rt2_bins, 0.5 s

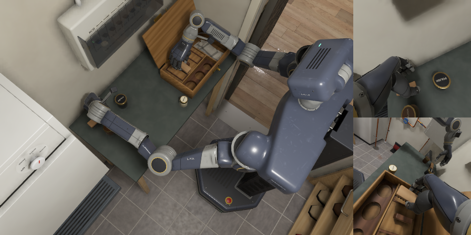R 547 -69 973, -5 3 -100, 3 100 3, 29, tips 15 23 124, 21 67 125, 4 67 125, -13 66 122, -28 63 109. L 711 318 962, -3 -28 -96, -100 1 2, 48, tips 15 -16 125, 21 -79 125, 4 -79 125, -13 -79 122, -27 -81 110. Base. Camera 156 540 2120, 20 -31 -93, -79 -61 3

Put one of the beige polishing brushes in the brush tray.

0 142 136 104 123 128 140 217 128 128 128 128 128 128 128 128 128 128 127 128 128 128 128 137 168 98 168 117 116 128 128 128 128 128 128 128 128 128 128 128 128 128 128 128 128 128 128 128
